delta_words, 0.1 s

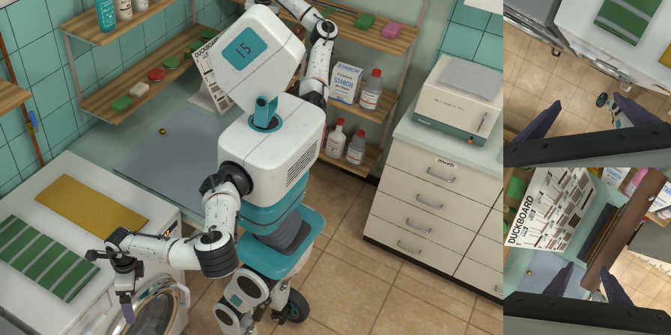R 86 1084 1797, 1 100 0, 98 -1 -17, 65. L -278 1307 771, 0 100 -1, -9 1 100, 128. Base. Camera 2254, 3 71 71, 100 -5 0

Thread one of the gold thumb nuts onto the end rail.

R left 28 down 1 near 31 ccw 8 L right 0 B500500500
